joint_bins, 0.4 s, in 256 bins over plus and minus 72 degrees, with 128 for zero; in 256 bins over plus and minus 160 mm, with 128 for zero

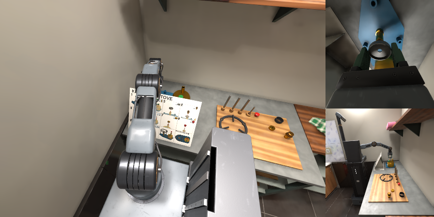R joints 77 72 44 0 65 -75, 197 -612 141, 0 0 -100, -4 -100 0, 54. Torso joints 594. Base. Head -75 52. Camera -41 94 835, 16 -59 -79, -97 -26 0

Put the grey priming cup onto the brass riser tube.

128 130 128 128 126 128 141 128 128 128 128 128 128
